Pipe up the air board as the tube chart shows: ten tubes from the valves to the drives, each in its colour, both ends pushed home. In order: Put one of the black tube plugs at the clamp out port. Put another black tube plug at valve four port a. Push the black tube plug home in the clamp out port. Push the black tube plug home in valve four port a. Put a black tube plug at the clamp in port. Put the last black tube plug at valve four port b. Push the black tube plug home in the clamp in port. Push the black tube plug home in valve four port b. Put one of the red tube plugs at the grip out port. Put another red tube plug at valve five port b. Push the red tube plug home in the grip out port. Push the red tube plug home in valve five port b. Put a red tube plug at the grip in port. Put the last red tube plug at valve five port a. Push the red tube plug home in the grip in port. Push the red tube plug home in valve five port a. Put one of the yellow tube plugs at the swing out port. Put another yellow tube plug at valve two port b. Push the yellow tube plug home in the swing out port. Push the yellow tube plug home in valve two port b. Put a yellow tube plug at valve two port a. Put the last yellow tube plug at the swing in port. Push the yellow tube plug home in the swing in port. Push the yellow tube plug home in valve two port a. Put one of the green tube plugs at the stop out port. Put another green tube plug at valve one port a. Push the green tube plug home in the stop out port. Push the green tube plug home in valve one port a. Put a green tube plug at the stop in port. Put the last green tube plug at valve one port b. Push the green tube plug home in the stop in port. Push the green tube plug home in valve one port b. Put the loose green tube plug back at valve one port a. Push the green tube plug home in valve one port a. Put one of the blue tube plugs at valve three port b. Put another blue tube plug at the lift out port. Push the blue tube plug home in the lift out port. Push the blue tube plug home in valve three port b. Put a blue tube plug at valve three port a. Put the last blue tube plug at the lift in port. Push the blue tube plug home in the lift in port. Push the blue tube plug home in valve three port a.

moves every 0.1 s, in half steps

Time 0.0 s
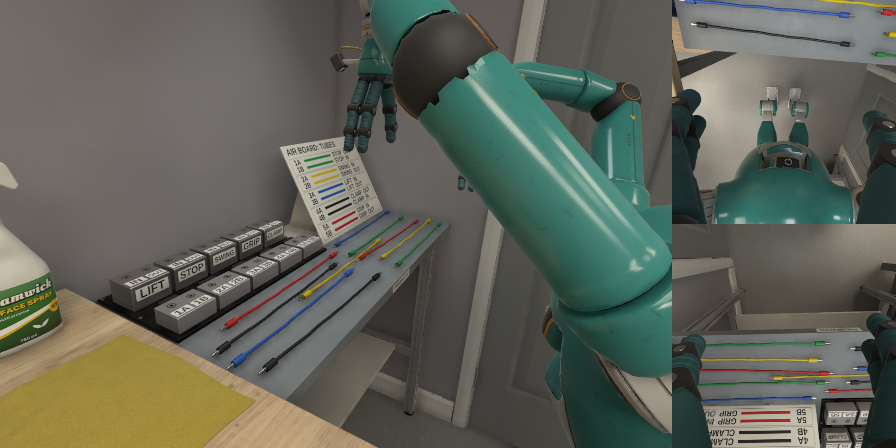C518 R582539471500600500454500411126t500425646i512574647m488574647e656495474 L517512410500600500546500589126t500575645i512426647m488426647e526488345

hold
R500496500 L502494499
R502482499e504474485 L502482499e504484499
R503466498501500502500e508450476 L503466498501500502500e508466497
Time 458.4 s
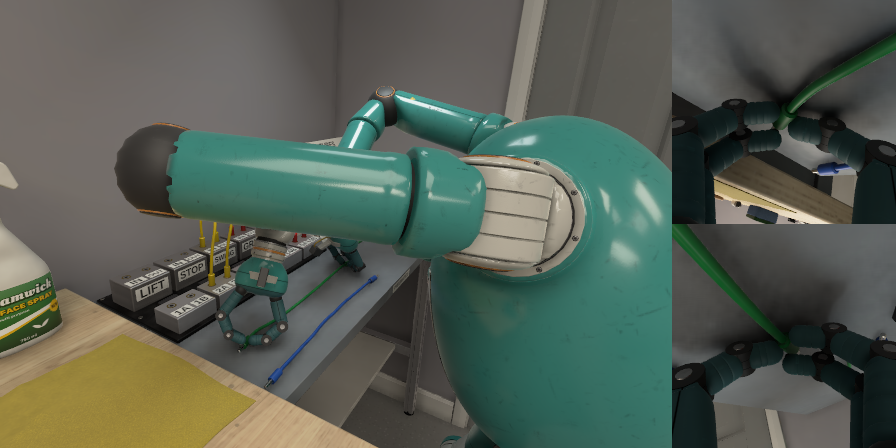C518 R511595465521586546439475575001t500491629i512512631m488506630e530501490 L466596382482586453596525509005t500512629i512488631m488491630e460514344

Lt500505500i500496500m500495500
Li500496500m500495500
hold
hold
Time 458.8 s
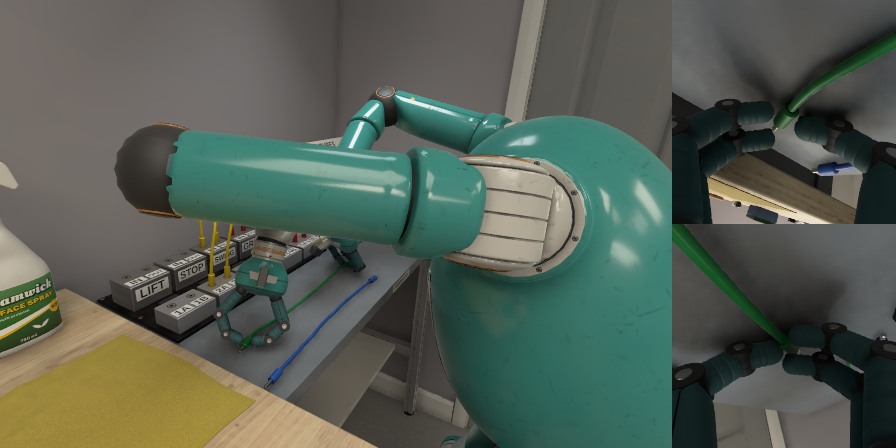C518 R512595465521586546439475575001t500491629i512512631m488506630e530501490 L466596382482586453596525509014t500516629i512485631m488486630e460514344

hold
Lm500499501
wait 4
L501502502
L501502504
L501502504
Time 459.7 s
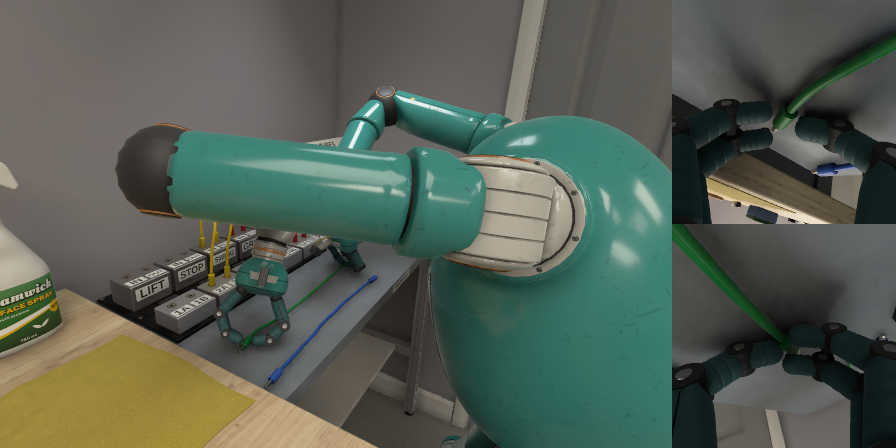C518 R512595465521586546439475575001t500491629i512512631m488506630e530501490 L466596382482586453596525509016t500517629i512484631m488484631e460515344

L501504502
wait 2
L502500501
L502500501500498500500t500501501
L502502501
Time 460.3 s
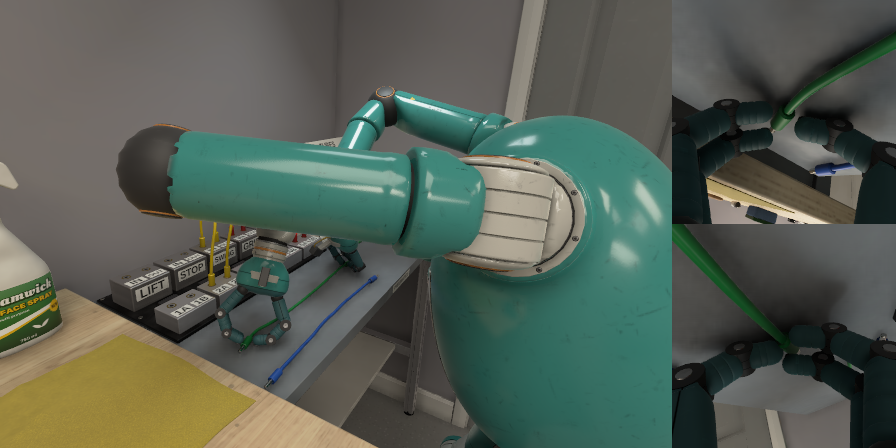C518 R512595465521586546439475575001t500491629i512512631m488506630e530501490 L467596383482586453596525509015t500517629i512484631m488484631e460515345

L500506500500500500500
hold
Lt500502501
hold
Lt500496501i500505500m500505500
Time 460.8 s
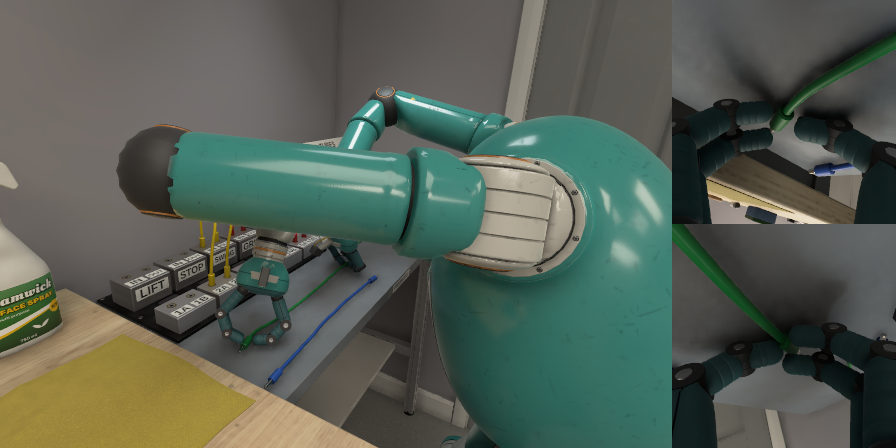C518 R512595465521586546439475575001t500491629i512512631m488506630e530501490 L467596383483587453597524509015t500516629i512484631m488484631e460515344

hold
Li500505500m500501500
Lt500496500i500505499
Li500506500
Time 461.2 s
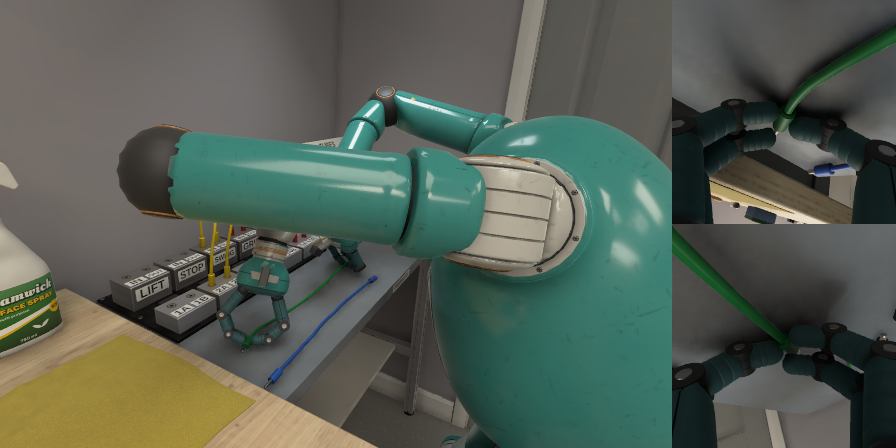C518 R512595465521586546439475575001t500491629i512512631m488506630e530501490 L467596383483587453597524509008t500512630i512488631m488487631e460515344

Lt500499498i500503498m500504498
Lt500493495i500507496m500509496
Lt500487490i500511493m500513493
Lt500486490i500513493m500513493
